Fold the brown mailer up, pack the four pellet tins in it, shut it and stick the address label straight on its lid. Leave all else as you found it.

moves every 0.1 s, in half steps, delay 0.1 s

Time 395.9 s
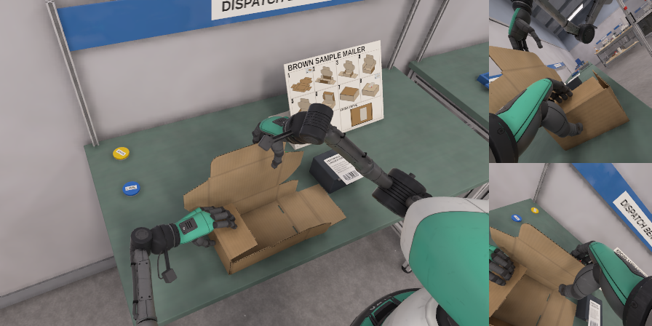C548 R525666408497600506449493586055t515512625i521582625m504581626r487582621l473584609e605674388 L499720382554579530431562462060t515489624i521415626m504414625r487417621l473416609e479683284

L503504503491500516500t500494500i500504500m500504500r500503500l500502500
L504504501492500514500i500505500m500505500l500503500
L504506501492498514500i500505500r500503500
L504506501492500514500t500495500i500505500m500505500r500503500l500503500
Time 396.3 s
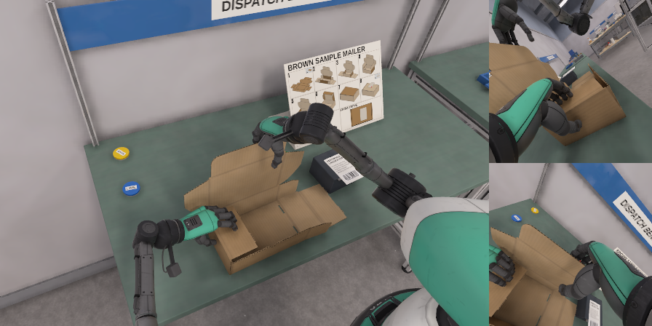C548 R525666408497600506449493586055t515512625i521582625m504581626r487582621l473584609e605674388 L500721382546585525425552459054t515485624i521417626m504416625r487421621l473419609e477681283

L503508503492500514500m500505500
L501508503492500514500t501495500i500504500r500502500l500502500
L502510501490500515500t501495499i500504499m500505499r500502500l500502500
L502510501490500515500t500495499i500505499r500503500l500503500e491482505
